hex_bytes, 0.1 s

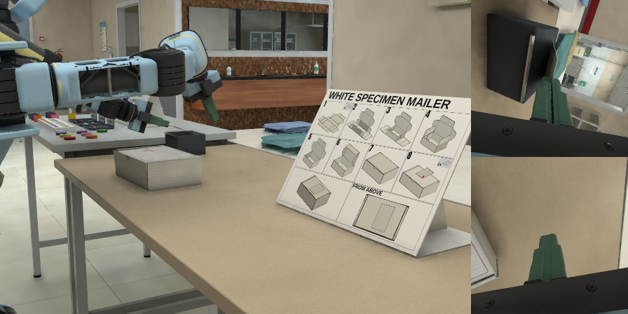R -62 156 1554, 35 91 23, 76 -42 49, 0. L -250 217 1917, 82 33 46, 29 -94 16, 0. Base. Camera 331, 0 17 98, 100 0 0

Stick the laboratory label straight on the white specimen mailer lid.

800800800800800800FF87FC8157FE800800800F66800800800
